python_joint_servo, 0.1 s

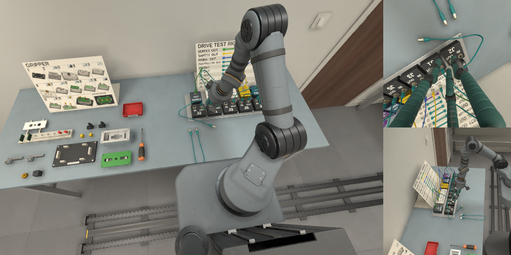R joints 46 -56 45 129 -37 -16 41, 525 -6 140, 25 20 -95, -26 96 13, 31. Torso joints 892. Base. Head -8 62. Camera 3 159 907, 46 -7 -88, -14 -99 0
arm.servo_j([0.802, -0.970, 0.784, 2.254, -0.648, -0.275, 0.715])
arm.gripper.move(0.031)
torso.move(0.892)
base.move(0.000, 0.000, 0.000)
head.move(-0.141, 1.082)

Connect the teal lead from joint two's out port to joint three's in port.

arm.servo_j([0.487, -0.745, 0.757, 2.266, -0.825, 0.031, 0.735])
head.move(-0.143, 1.082)
